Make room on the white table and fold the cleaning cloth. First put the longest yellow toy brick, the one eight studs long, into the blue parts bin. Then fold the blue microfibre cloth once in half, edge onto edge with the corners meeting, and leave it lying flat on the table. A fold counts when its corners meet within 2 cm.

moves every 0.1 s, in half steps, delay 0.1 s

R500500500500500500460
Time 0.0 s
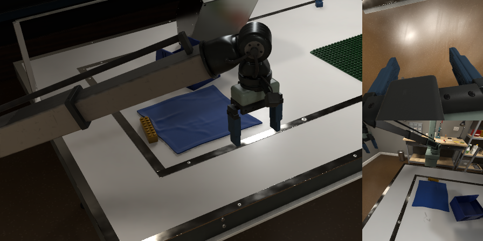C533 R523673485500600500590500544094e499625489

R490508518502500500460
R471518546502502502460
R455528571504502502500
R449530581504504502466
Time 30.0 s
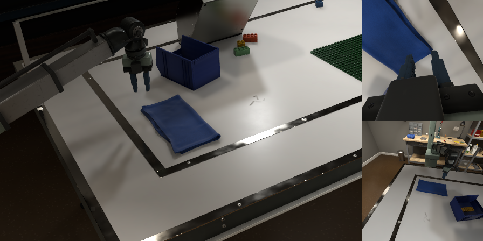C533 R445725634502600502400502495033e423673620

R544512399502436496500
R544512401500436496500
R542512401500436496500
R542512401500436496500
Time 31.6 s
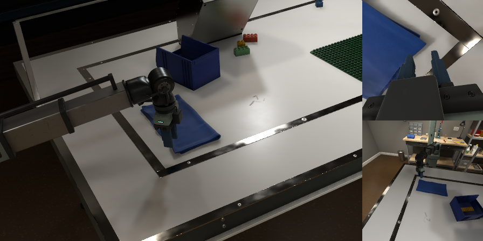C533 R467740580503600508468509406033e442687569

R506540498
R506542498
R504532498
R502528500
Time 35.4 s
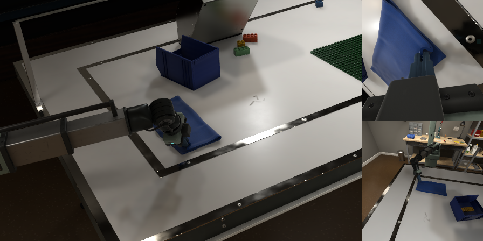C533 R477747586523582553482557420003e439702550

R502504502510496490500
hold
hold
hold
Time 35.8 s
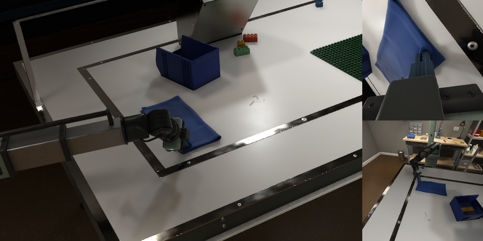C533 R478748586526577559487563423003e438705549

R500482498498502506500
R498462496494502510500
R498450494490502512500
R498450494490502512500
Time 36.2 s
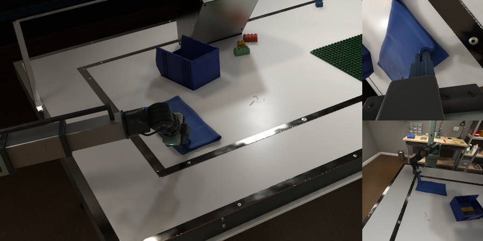C533 R477741585522580555483559421003e440697550

R500454494492502512500
R498458496492502510500
R498474498
R498488500498500502500
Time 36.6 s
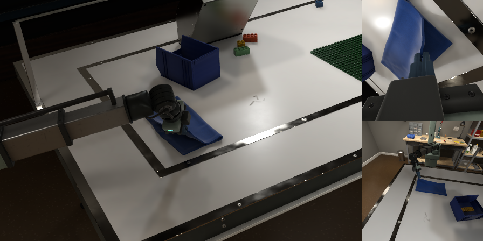C533 R477733584518585550478553418003e443689551

R500500500
hold
hold
hold
R498528496500502502500
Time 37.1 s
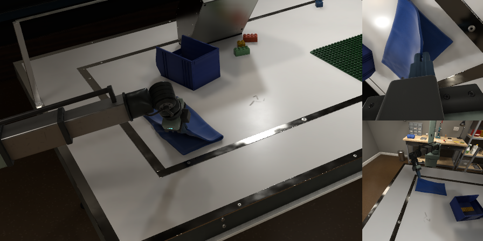C533 R477732584517585550478553418003e443687551

R494554492
R492558492
R492548494500502500500
R494542494
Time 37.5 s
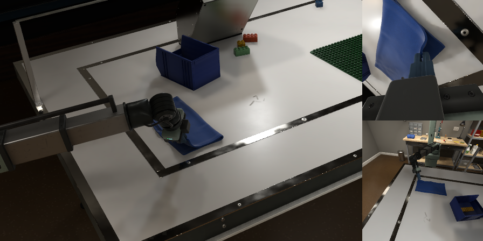C533 R476743583517585550476553419003e441697550

R494534494
R496520496
hold
R500500500
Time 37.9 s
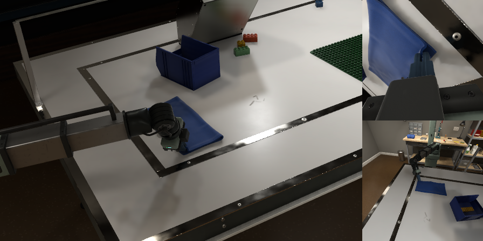C533 R475748582517585550476553419003e440701550

hold
R500500500500500500515
hold
hold
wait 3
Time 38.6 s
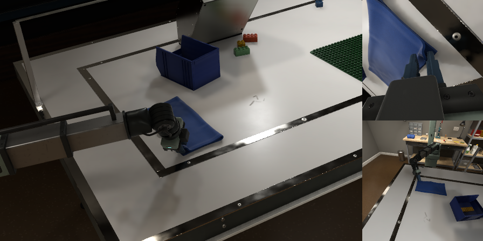C533 R475748582517585550476553419018e440701550

R498496498
R494476486492500504500
R490452474482500506540
R490430472472500510540
R490418476462500513540
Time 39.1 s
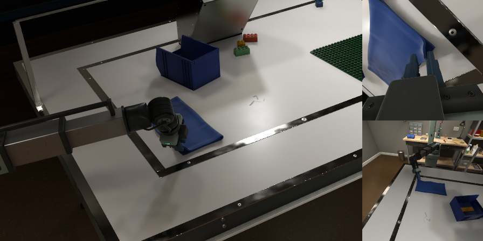C533 R473741578515589543475545414018e441690551

R494410482454500517540
R494408486450500517540
R496422488456500515500
R496444492468500511500
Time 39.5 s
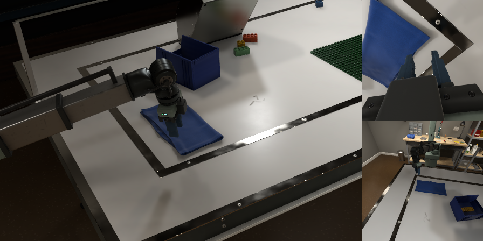C533 R472724575505599515471516406038e445673561

R498468498482500506500
hold
hold
hold
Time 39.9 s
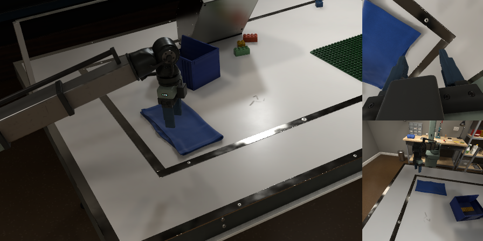C533 R472716574500600500471500404059e448665568

R500500500
hold
hold
hold
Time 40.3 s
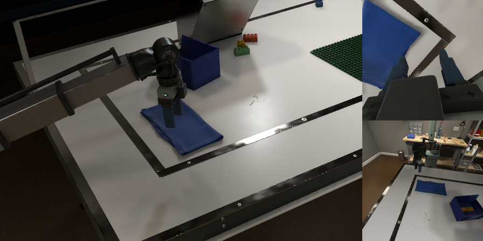C533 R472717574500600500471500404059e448665568

hold
hold
hold
hold
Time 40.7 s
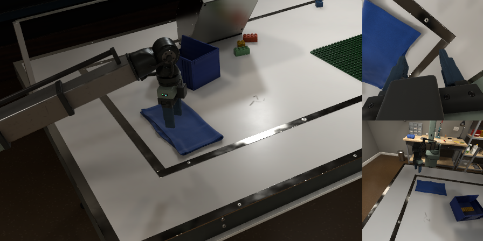C533 R472717574500600500471500404059e448665568

done
